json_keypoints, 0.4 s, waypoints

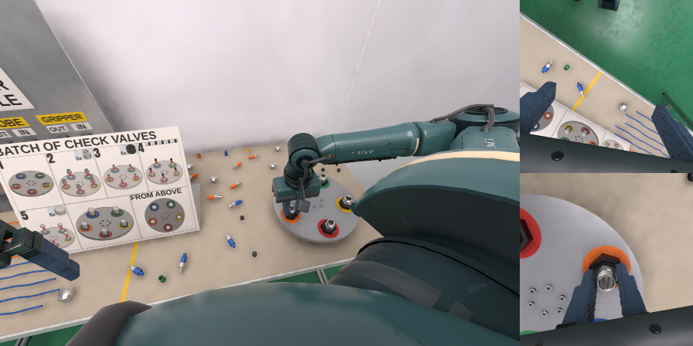R 315 -303 67, 0 0 -100, 38 93 0, 24. L 312 164 266, 0 0 -100, 0 100 0, 110. Base. Head -34 45. Camera 97 -46 533, 59 -40 -70, -56 -83 0
{"right": {"points": [314.5, -303.4, 186.6, 306.3, -323.4, 66.6, 322.8, -283.2, 66.6]}, "left": {"points": [311.9, 164.5, 385.9, 311.9, 229.4, 265.8, 312.1, 99.4, 266.0]}, "base": [0.0, 0.0, 0.000], "head": [-0.599, 0.780]}

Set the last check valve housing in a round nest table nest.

{"right": {"points": [314.5, -303.4, 185.6, 303.5, -330.4, 65.6, 325.6, -276.2, 65.6]}}
